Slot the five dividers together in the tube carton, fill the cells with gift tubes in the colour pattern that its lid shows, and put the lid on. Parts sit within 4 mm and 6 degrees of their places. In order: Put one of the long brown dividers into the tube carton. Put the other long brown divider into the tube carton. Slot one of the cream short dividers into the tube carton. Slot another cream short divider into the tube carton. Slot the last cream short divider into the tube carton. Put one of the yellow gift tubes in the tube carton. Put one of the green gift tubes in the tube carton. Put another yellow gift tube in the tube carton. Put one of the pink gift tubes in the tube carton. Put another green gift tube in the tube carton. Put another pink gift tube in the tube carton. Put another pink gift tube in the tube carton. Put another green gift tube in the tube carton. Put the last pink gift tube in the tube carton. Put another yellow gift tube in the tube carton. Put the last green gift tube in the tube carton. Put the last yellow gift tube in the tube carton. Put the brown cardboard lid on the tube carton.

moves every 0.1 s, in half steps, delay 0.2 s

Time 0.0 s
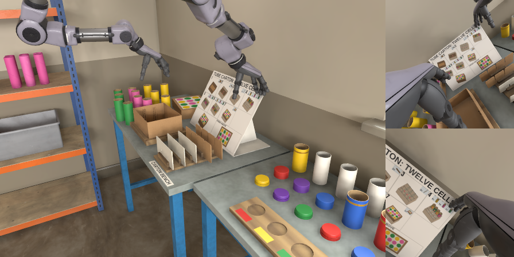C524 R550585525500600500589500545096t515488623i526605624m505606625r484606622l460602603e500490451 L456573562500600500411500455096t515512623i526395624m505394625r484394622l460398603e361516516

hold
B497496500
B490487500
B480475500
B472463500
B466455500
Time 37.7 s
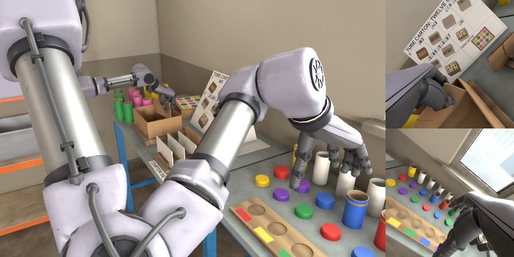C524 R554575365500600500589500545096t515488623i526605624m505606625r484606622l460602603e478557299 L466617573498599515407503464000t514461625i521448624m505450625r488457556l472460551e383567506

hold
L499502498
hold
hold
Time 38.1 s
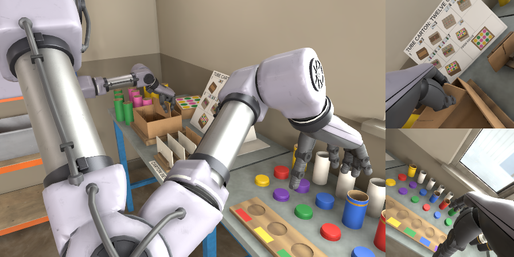C524 R554575365500600500589500545096t515488623i526605624m505606625r484606622l460602603e478557299 L466617573498599515407503464000t514461625i521448624m505450625r488457556l472460551e382567506

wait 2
L497502497499502502500
hold
L495502494499500502500
L493502494
L493506494499500502500
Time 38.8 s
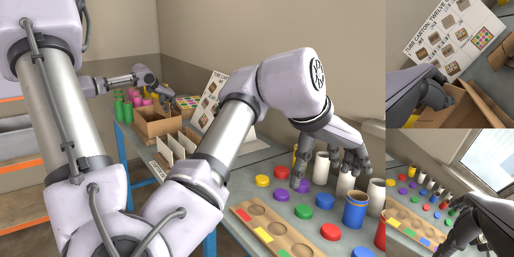C524 R554575365500600500589500545096t515488623i526605624m505606625r484606622l460602603e478557299 L466617573497599515406503465000t514461625i521448624m505449625r488457556l472460551e383567506

Lt503476490i499514493m500513492
L495514496
L497518495
L497520495
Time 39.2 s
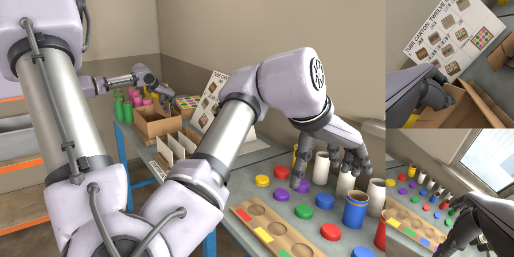C524 R554575365500600500589500545096t515488623i526605624m505606625r484606622l460602603e478557299 L466617573497599515406503465000t514461625i521448624m505449625r488457556l472460551e382567506

L497502495500500500500
hold
L497504497
hold
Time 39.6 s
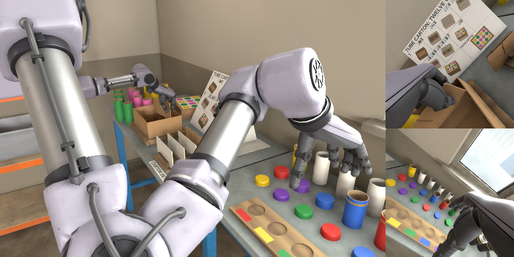C524 R554575365500600500589500545096t515488623i526605624m505606625r484606622l460602603e478557299 L466617573497599516406503465000t514461625i521448624m505450624r488457556l472460551e383567506

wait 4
L495504496499500502500
L493502494497500503500
L492504493
L490504493499500504500
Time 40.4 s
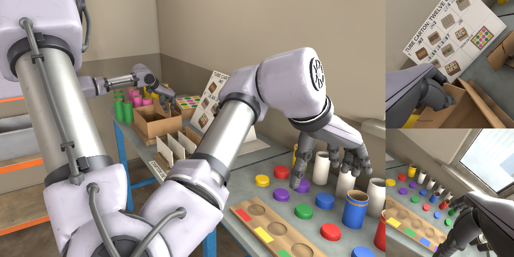C524 R554575365500600500589500545096t515488623i526605624m505606625r484606622l460602603e478557299 L466617573497599516406502465000t514461625i521448624m505449625r488457556l472460551e383567506

L490506493499500504500
Lt504477491
hold
hold
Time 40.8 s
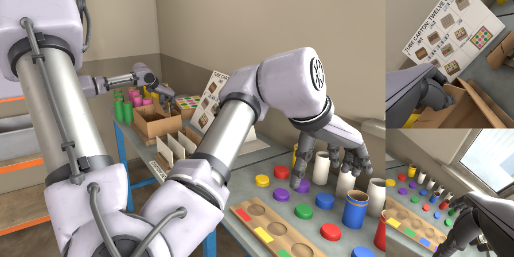C524 R554575365500600500589500545096t515488623i526605624m505606625r484606622l460602603e478557299 L466616572495599515406501465000t514460624i521447624m505449625r488457556l472460551e382567506

L493508496
L494508500
hold
L491508502500500500500
L491508502
hold
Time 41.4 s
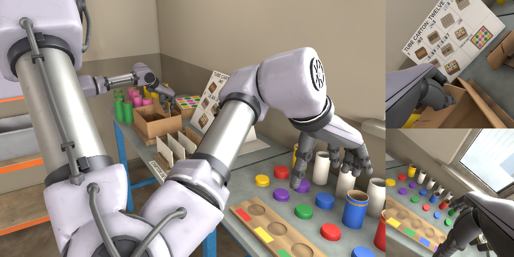C524 R554575365500600500589500545096t515488623i526605624m505606625r484606622l460602603e478557299 L466616573495599515406501465000t514460625i521447624m505449625r488457556l472460551e383566506

L491506502
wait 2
L496506501
L498504499500500500500t502478491
L500502500501500498500
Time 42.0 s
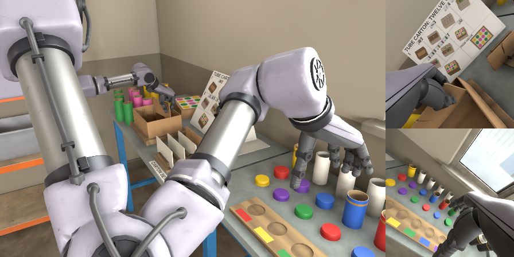C524 R554575365500600500589500545096t515488623i526605624m505606625r484606622l460602603e478557299 L466617573496599515406501465000t515460625i521447624m505449625r488457556l472460551e383566506

L502502501t501483493i499511495m500510494
L502500501t501494498i500504498m500503498
Lt501500500i500499500m500499500
Lt501500500
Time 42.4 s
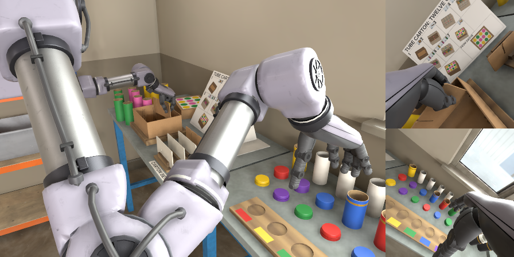C524 R554575365500600500589500545096t515488623i526605624m505606625r484606622l460602603e478557299 L466617573497599515406502465000t514461625i521448624m505449624r488457556l472460551e383567506

Li500499500m500499500
Lt500500499i500499500m500499500
Lt500502500i500497500m500497500
Lt500507499i501492500m500492500r500501503l500501502
Lt500510499i501489501m500489500r500503506l500501504
Li501490501m500490500r500503507l500501504
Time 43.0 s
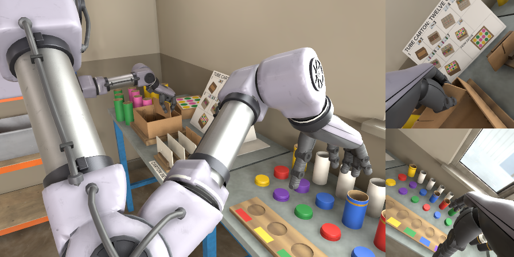C524 R554575365500600500589500545096t515488623i526605624m505606625r484606622l460602603e478557299 L466617573497599515406502465004t515464625i521444624m505446625r488457556l472460551e383567506

Lt500504500r500502506l500501505
Li500499500r500500502
L498498499i500501500r500500503l500501503
L498480499r500500504l500501502
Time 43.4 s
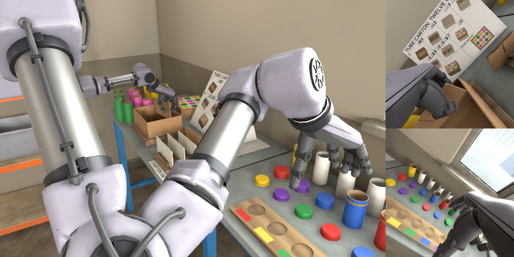C524 R554575365500600500589500545096t515488623i526605624m505606625r484606622l460602603e478557299 L467616573497599515406502465024t515473624i522433625m505435625r489460563l473461557e383567506

L499456502
L500430506
L498416508
L498426506
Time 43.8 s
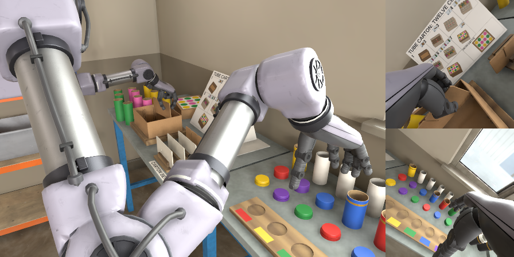C524 R554575365500600500589500545096t515488623i526605624m505606625r484606622l460602603e478557299 L466611573497599515406502465023t515473624i522434625m505434625r489460566l473462559e382565508

L499446504r500500499
L499474502500500500500
hold
hold
